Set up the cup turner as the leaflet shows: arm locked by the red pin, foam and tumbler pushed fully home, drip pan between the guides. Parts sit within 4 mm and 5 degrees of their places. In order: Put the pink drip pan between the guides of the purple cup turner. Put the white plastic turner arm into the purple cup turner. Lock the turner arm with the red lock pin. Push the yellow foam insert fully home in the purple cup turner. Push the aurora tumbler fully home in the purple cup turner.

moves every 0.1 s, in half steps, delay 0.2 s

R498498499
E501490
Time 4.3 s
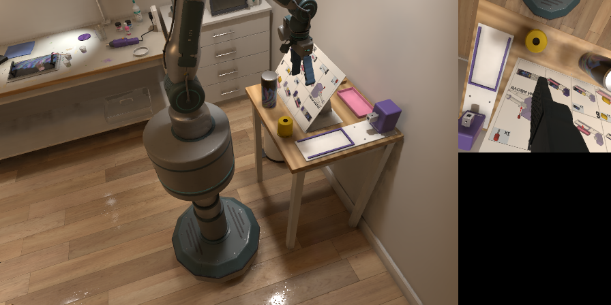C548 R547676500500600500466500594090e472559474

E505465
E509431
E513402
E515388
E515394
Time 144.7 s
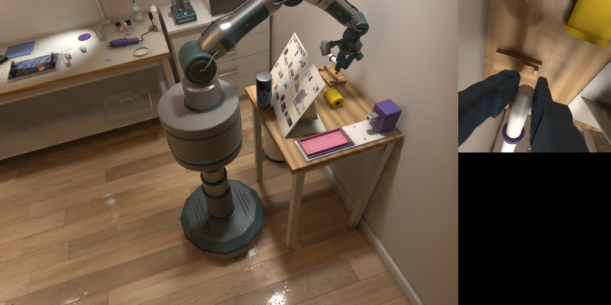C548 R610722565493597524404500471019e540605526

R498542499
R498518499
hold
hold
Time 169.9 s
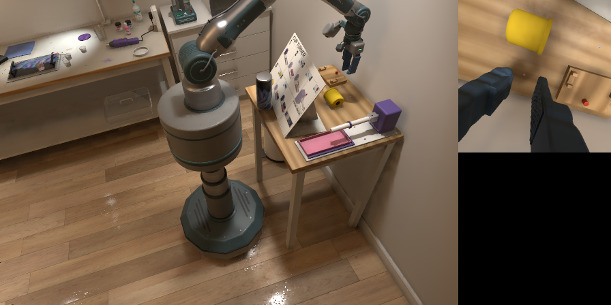C548 R614711552502600500471500596027e534596525

R505520602
R504522597
R504530583
R504536564
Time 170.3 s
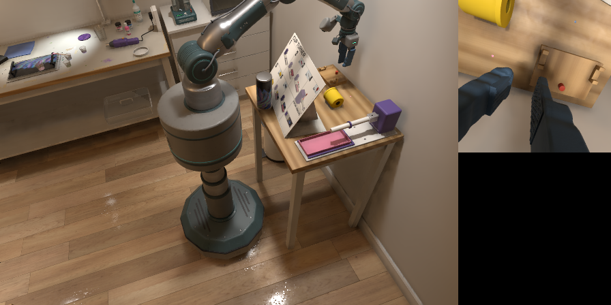C548 R615716573502600500471500596027e536607537

R502544542
R500548529
R500550521
R503548518
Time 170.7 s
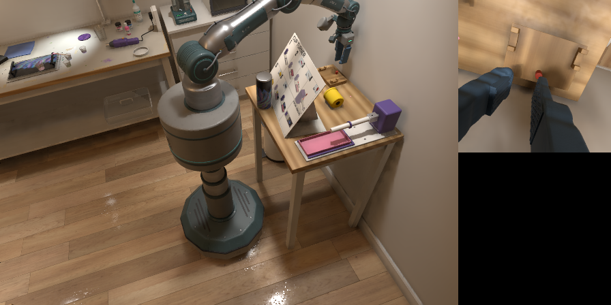C548 R616723588502600500471501596027e538620545

R502540513
R499530510
R499514504
hold
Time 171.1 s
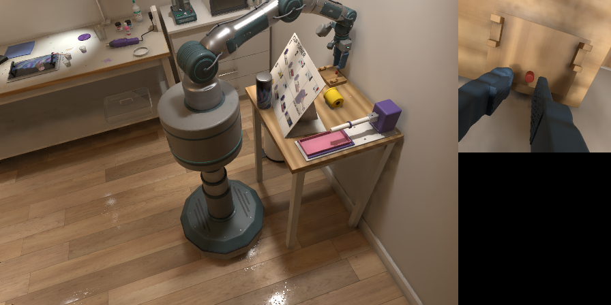C548 R617734592502600500471500596027e540630548

R499496498501500498500
hold
hold
hold
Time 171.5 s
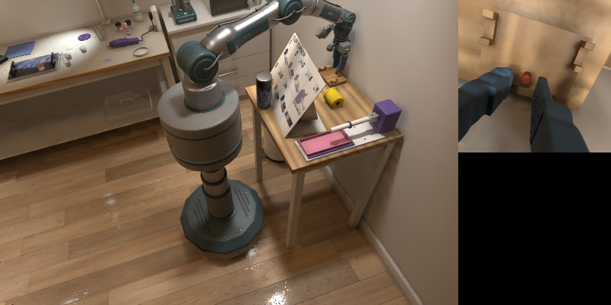C548 R617736593503600501471500596027e540632549

hold
R497498495
R498498493
hold
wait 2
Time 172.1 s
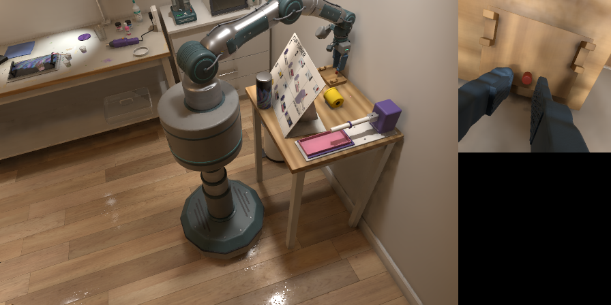C548 R617736593503600501471500596027e540631549

R497498497
R496502499
R496506499
R496508499
R496508499
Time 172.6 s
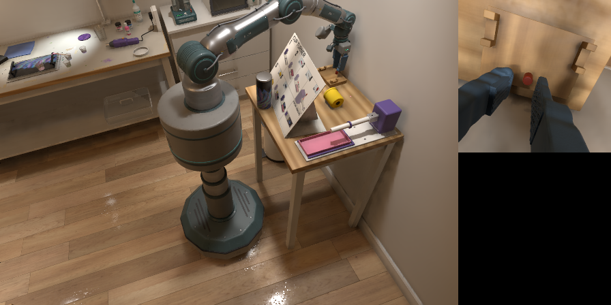C548 R617737593503600501471500596027e540631549

R496508499
R496508499
R499508498
R499508496
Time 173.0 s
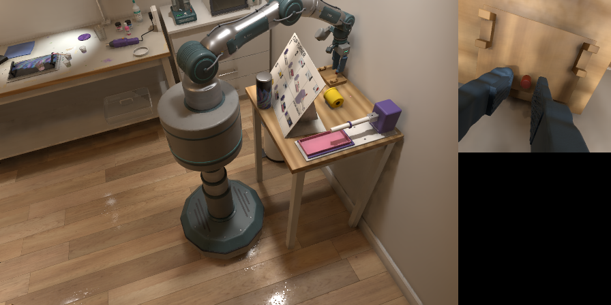C548 R617739593503600501471500596027e540633549

R497508495
R497508495
R497508497
R499504496
